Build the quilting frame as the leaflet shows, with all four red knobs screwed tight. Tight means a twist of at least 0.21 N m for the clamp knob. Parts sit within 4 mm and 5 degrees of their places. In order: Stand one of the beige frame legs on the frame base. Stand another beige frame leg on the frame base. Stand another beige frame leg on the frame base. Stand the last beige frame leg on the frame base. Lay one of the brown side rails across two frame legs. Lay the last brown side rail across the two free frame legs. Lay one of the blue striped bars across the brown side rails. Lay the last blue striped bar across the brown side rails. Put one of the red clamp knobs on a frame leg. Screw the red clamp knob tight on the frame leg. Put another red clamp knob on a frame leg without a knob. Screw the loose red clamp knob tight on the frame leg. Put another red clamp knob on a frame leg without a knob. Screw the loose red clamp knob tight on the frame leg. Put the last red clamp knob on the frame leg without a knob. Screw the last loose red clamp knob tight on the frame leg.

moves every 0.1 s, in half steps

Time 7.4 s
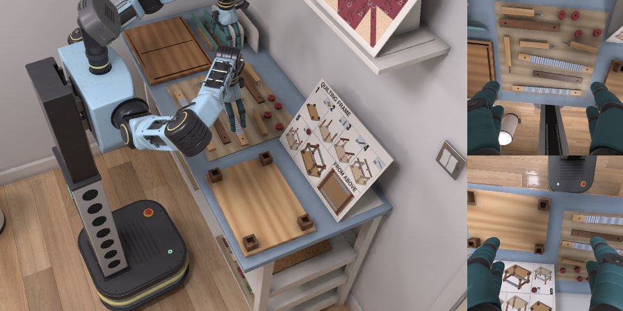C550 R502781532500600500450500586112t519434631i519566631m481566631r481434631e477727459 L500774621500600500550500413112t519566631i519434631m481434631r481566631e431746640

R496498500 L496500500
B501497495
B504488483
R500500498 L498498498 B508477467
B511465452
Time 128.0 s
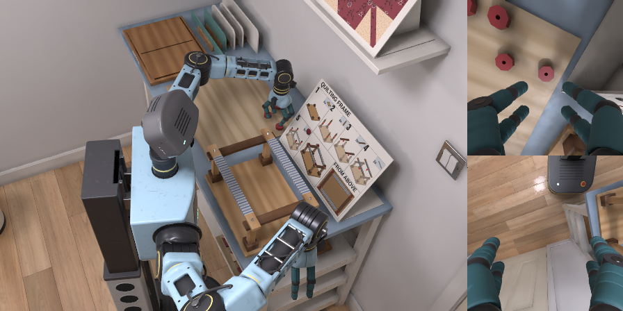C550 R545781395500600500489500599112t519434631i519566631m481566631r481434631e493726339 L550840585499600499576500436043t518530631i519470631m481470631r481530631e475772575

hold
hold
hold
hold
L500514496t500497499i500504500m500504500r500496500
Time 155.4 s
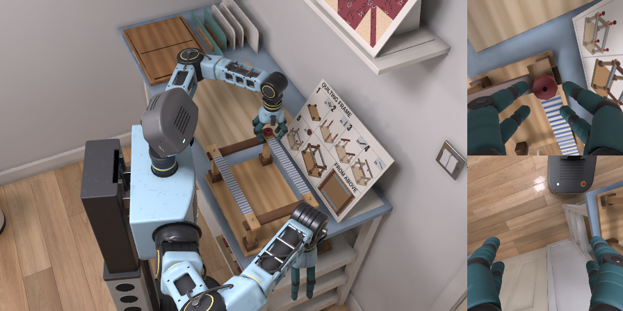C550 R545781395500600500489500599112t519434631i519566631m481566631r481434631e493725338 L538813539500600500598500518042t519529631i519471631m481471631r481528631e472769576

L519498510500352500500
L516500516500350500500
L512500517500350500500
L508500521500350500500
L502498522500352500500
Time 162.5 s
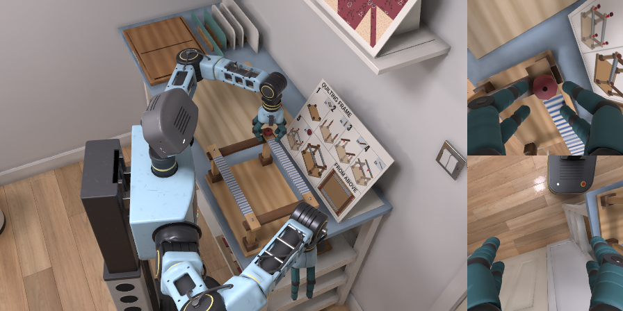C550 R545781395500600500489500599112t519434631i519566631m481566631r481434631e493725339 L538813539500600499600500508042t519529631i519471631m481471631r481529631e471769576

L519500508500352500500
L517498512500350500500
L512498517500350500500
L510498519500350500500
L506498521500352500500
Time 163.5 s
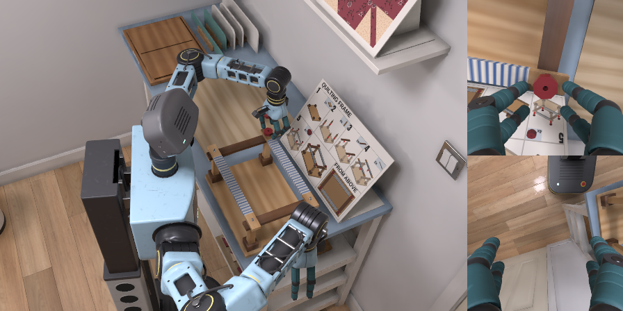C550 R545781395500600500489500599112t519434631i519566631m481566631r481434631e493725339 L541813546500600500436500577042t519529631i519471631m481471631r481529631e471769576

L477498512500352500500
L475498507500350500500
L476498501498350500500
L476498497498350500500
L477500491498350500500
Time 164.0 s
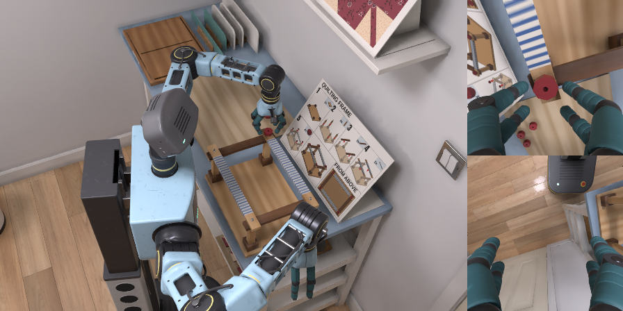C550 R545781395500600500489500599112t519434631i519566631m481566631r481434631e493725339 L536813548501600500402500479042t519529631i519471631m481471631r481529631e466767576

L477500487500350502500
L480500484500350502500
L484498480500352500500
L488498479500352500500
L495498475500350500500
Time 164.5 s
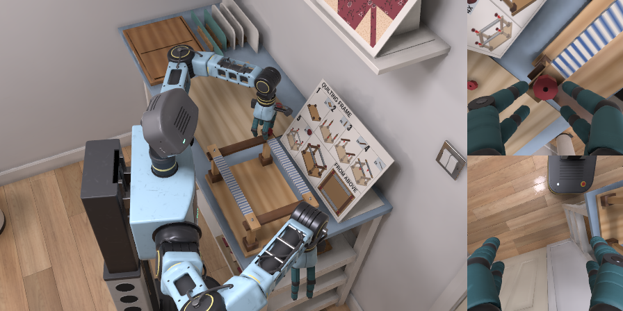C550 R545781395500600500489500599112t519434631i519566631m481566631r481434631e493725339 L533813544500600500473500404042t519529631i519471631m481471631r481529631e464767577

L499498476500350500500e514502502
L505500476500358500500e518502500
L504500484500400500500e512500501
L501500490500446500500
hold
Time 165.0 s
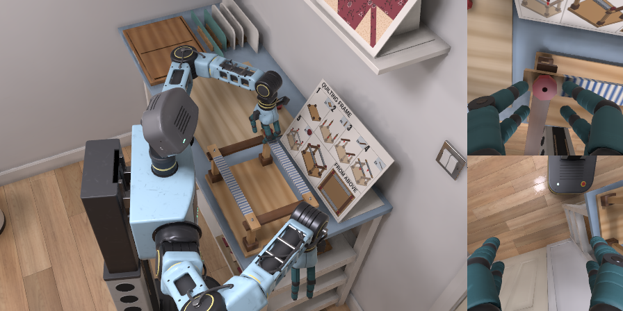C550 R545781395500600500489500599112t519434631i519566631m481566631r481434631e493725338 L534814541500600500554500416042t519529631i519471631m481471631r481529631e466767576

hold
hold
hold
L498500500500500500500t500488500i500512500m500512500r500488500
L498500500500498500500
Lt500496499i500506498m500505499r500494499
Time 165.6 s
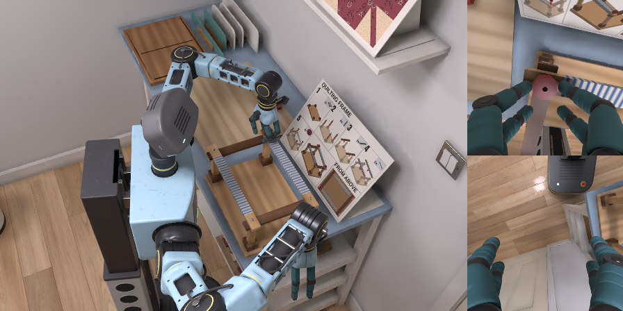C550 R545781395500600500489500599112t519434631i519566631m481566631r481434631e493725338 L534814540500600500558500418027t519521631i519478632m481478631r481522631e466767576

Lt499487495i500522491m500520492r500479492
Lt499478490i500535482m500531484r500468483
L498498500500508500500t500470485i500543473m500539475r500461475
L495498506500548500500t500470484i500543471m500528480r500473480
L493498511500594498500t500472485i500541474m500524483r500477483
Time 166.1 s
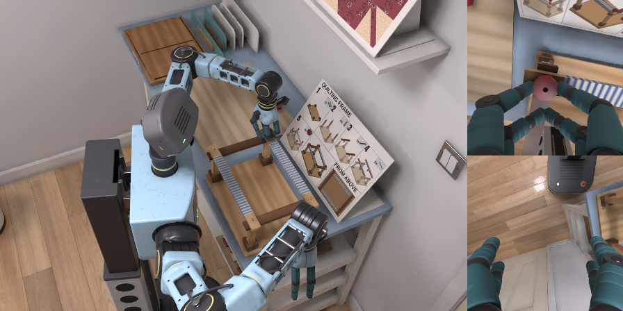C550 R545781395500600500489500599112t519434631i519566631m481566631r481434631e493725338 L533814541500600500552500415022t519519630i519481630m481495625r481505625e466767576

L492498519500628498500t500474487i500539476m500522485r500478485
L496498522500642498500t500475488i500538477m500521486r500479486
L502498522500646500500m500520487r500480487
L506498521500646500500t500476489i500538478
L510498519500646500500i500537478
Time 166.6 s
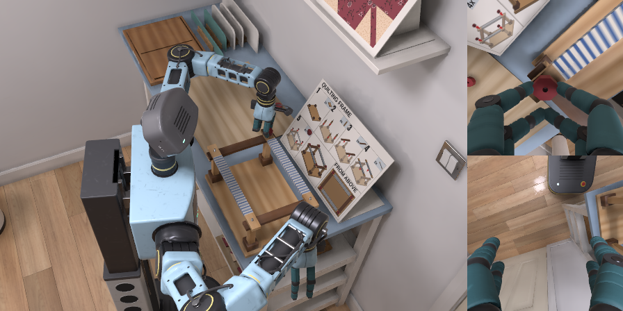C550 R545781395500600500489500599112t519434631i519566631m481566631r481434631e493725338 L533814545500600500458500409023t519519630i519481630m481495625r481505625e464766577

L512498515500646500500
L517496512500646500500
L519496508500646500500
L522498502500648500500
L520498498500648498500e524506499
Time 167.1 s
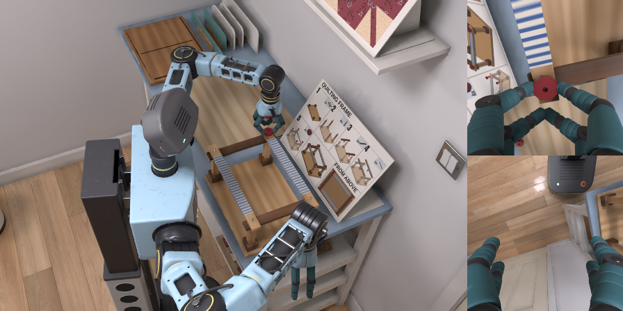C550 R545781395500600500489500599112t519434631i519566631m481566631r481434631e493725338 L537814548500600500400500493023t519519630i519481630m481495625r481505625e467768576

L521498492500646498500i500537479m500519488r500481488e524502499
L519498488500646498500
L516496484500646500500
L512498481500646500500
L508496479500646500500
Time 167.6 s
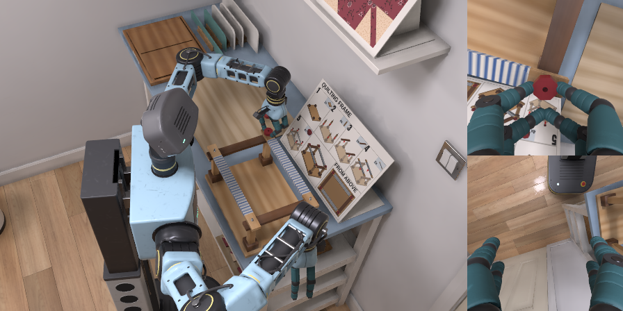C550 R545781395500600500489500599112t519434631i519566631m481566631r481434631e493725339 L541814546500600499446501584023t519519630i519481630m481495625r481505625e471769576

L505498476500646500500
L499498476500648498500
L494498477500640498500
L494498483500600500500
L497498492502554500500
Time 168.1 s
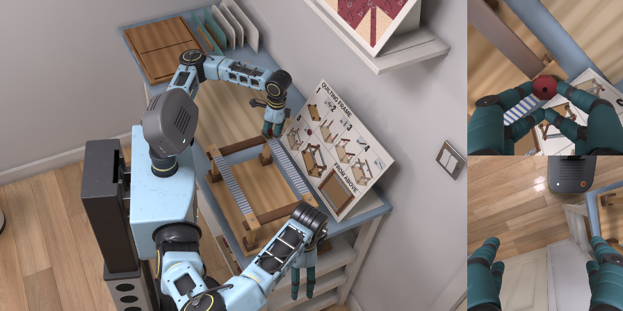C550 R545781395500600500489500599112t519434631i519566631m481566631r481434631e493725338 L542814541500600499541501591023t519519630i519480631m481495625r481505625e473770575

hold
hold
hold
L494498495500532500500
L493496491500562500500
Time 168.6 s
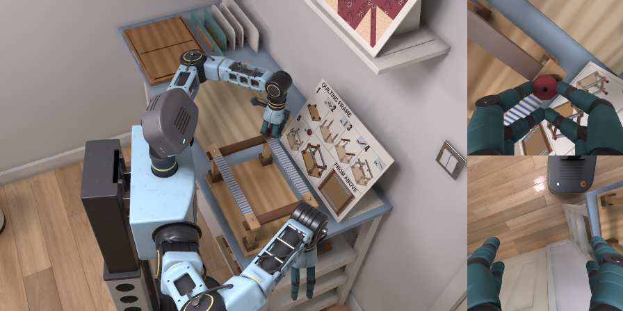C550 R545781395500600500489500599112t519434631i519566631m481566631r481434631e493725338 L541814541500600500551500586023t519519630i519480631m481495625r481505625e474770575

L489496489500588500500
L487498489500590500500t499477490
L491498493500566500500
hold
L496498498
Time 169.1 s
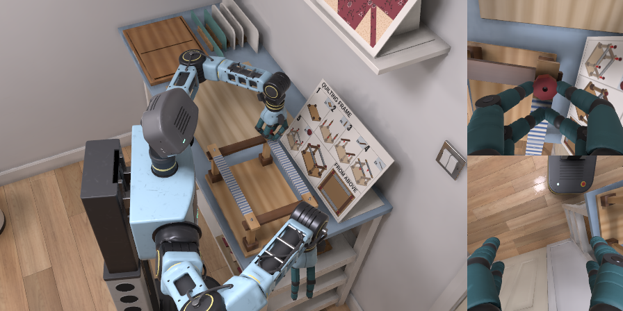C550 R545781395500600500489500599112t519434631i519566631m481566631r481434631e493725338 L540814539500600499587500550023t520519630i519480631m481495625r481505625e473770575

hold
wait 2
L498496498t499488496i500520492m500510495r500490495
L498492500t500499500i500499500m500499500r500499500
L500480504t500502500i500498500m500498500r500502500
L500464516500500498500t500504500i500496500m500496500r500504500
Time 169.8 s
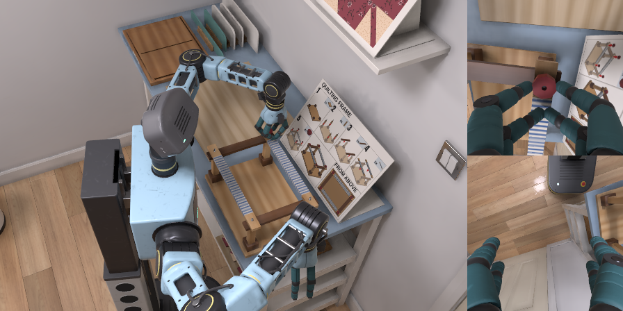C550 R545781395500600500489500599112t519434631i519566631m481566631r481434631e493725338 L540812539500600499587500549028t520521630i519477631m481492626r481507626e473770575

L503454545500494498500t500510500i500492499m500486502r500515502
L505452579500488500500t499509501i500492500m500483504r500518504
L509468616500484500500t499505501i500495500m500483504r500518504
L513488640502482500500m500488503r500512503
L514512652502482500500r500508502
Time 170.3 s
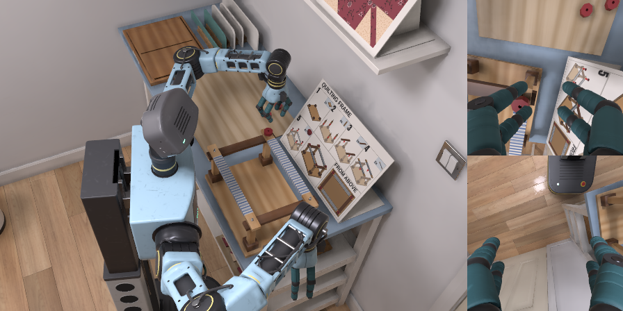C550 R545781395500600500489500599112t519434631i519566631m481566631r481434631e493725338 L542805560500600499582500557043t519529631i519470631m481473630r481526630e469767576

L513534654502482500500m500496501
L512558648502482500500t500501500
L513576640502482498500
L511594624504484498500m500499500e516510500
L508606608504486498500
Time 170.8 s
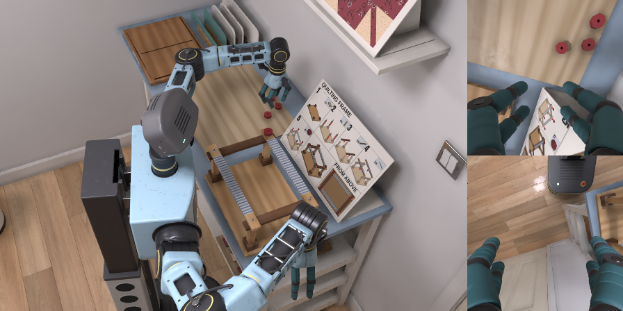C550 R545781395500600500489500599112t519434631i519566631m481566631r481434631e493725338 L545817587500600498575502566044t519530631i519470631m481471631r481529631e470769576

L505612585504488498500
L503608565504488498500
L501594544504490498500
L501572528
L500544514
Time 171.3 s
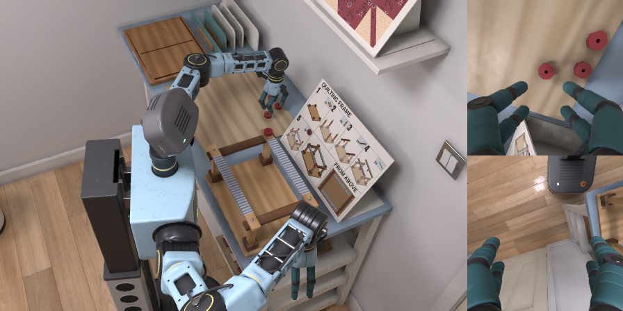C550 R545781395500600500489500599112t519434631i519566631m481566631r481434631e493725338 L546839601500600499570501572044t519530631i519470631m481470631r481529631e475774575

L500522504
hold
hold
hold
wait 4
L498498496
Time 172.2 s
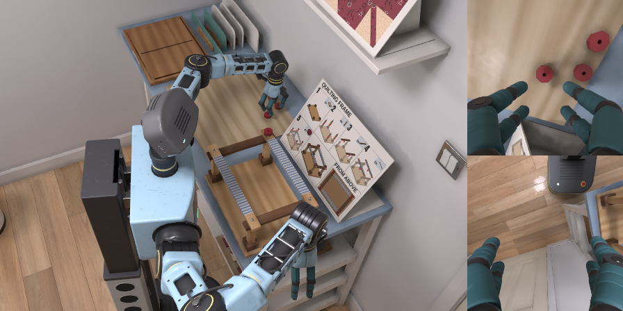C550 R545781395500600500489500599112t519434631i519566631m481566631r481434631e493725339 L546841601500600500570500572044t519530631i519470631m481470631r481529631e475774574

hold
hold
hold
L498514500500496500500r500499500
L498532500500494500500t500494499i500510499m500509499r500490498
L496550500500494500500t500497500i500503500m500502500r500498500
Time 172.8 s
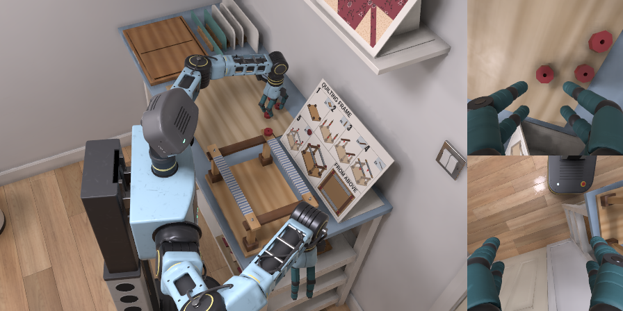C550 R545781395500600500489500599112t519434631i519566631m481566631r481434631e493725339 L546843601500600500569500573042t519529631i519471631m481471631r481528631e476775574

L496556500500494500500t500491498i500513497m500513497r500487497
L498552500t500501501i500498501m500498501r500503501
L498542500i500497501
L498524498t500504501
L498510498
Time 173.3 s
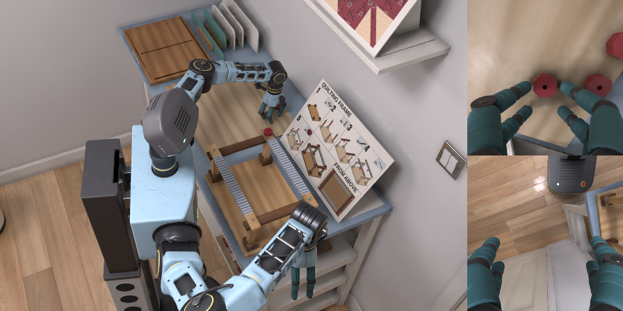C550 R545781395500600500489500599112t519434631i519566631m481566631r481434631e493725338 L546854602500600499567501575037t519527631i519474631m481474631r481526631e478779573

hold
Lt500495500i500506500m500505500r500495500
Li500506500
Lt500495500m500506500r500494500
Lt500496499i500505499m500505499r500495499
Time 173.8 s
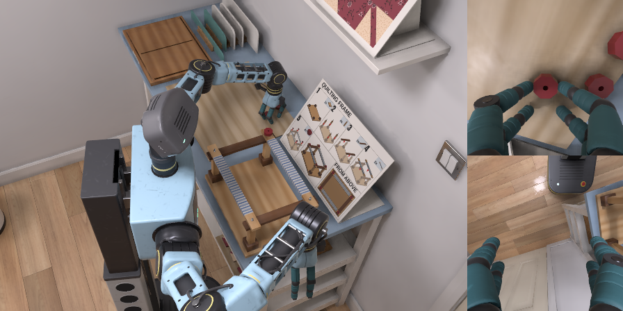C550 R545781395500600500489500599112t519434631i519566631m481566631r481434631e493725338 L546854602500600500567500575030t519523631i519478631m481477631r481523631e478779573

Lt500488496i500519494m500518494r500482494
Lt500480492i500529486m500528487r500472487
Li500529487m500525488r500475488
Lt500483494i500525489m500512494r500488494
Lt500488497i500519493m500503500r500497500
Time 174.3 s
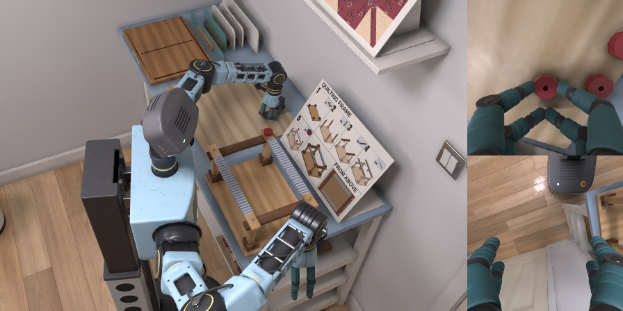C550 R545781395500600500489500599112t519434631i519566631m481566631r481434631e493725339 L546854602500600500567500575023t519520630i519481631m481494625r481506625e478779573

Lt500491498i500515495m500499501r500501501
Lt500493498i500512496m500496502r500504502
Lt500494499i500509497m500494502r500506502
L498496498t500496499i500507498m500493502r500507502
L498492498i500506498m500494502r500506502
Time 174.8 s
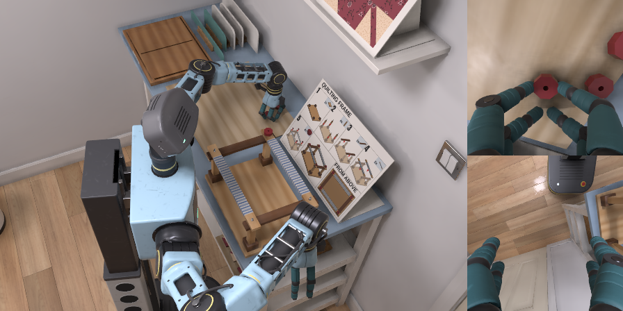C550 R545781395500600500489500599112t519434631i519566631m481566631r481434631e493725339 L546854602500600500567500575025t519521631i519480631m481489628r481511628e478779573

L498486498t500497500i500505499m500495502r500505502
L498468498t500496499i500506498m500498501r500502501
L498450500t500494499i500509498m500501500r500499500
L498434500i500508498
L496434500t500495499i500507498m500501500r500499500
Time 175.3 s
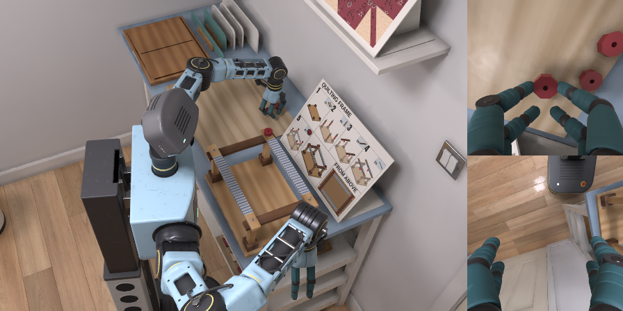C550 R545781395500600500489500599112t519434631i519566631m481566631r481434631e493725339 L546847602500600500567500575025t519521631i519480631m481486629r481514629e476776574

L498452498t500497499i500506498m500499500r500501500
L498474498i500505499m500497501r500503501
Lt500498499i500504499
Lm500497501r500503501
hold
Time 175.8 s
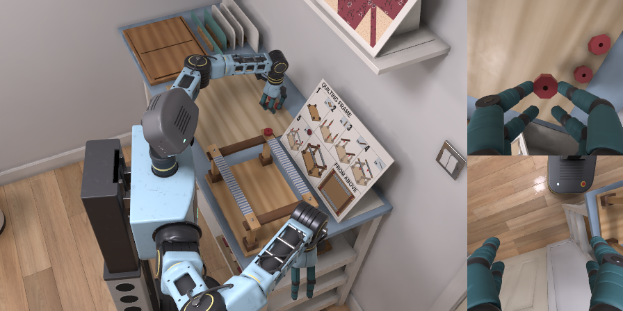C550 R545781395500600500489500599112t519434631i519566631m481566631r481434631e493725339 L546841602500600500567500575026t519522631i519479631m481483630r481517630e475775574

Lt500496499i500507498m500501499r500499499
L503484490502486500500t500494498i500510497m500505498r500495498
L513460477502460500500t500493499i500511497m500506498r500494498
L527430457500426500500t500492498i500512496m500506498r500494498
L539410436500398500500
L550400415500380500500t500494498i500510497m500501500r500499500
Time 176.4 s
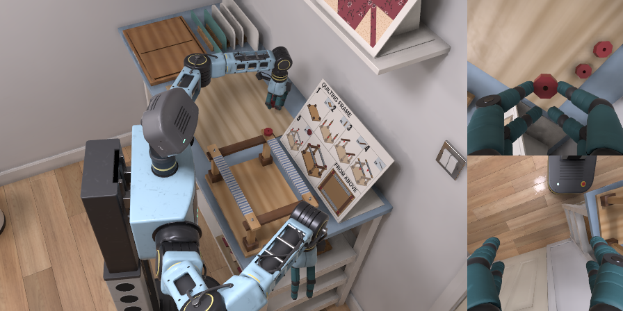C550 R545781395500600500489500599112t519434631i519566631m481566631r481434631e493725339 L550832596500600500537500593025t519521631i519480631m481489628r481511628e476773574

L553404397500372500500t500496499i500508498m500497501r500503501e539486490
L555412381500370500500t500497499i500506498m500495502r500505502
L553422369500368500500i500505499m500495502r500505502
L548432356500370500500t500498500i500504499m500495502r500505502
L543442348498372500500m500497501r500503501
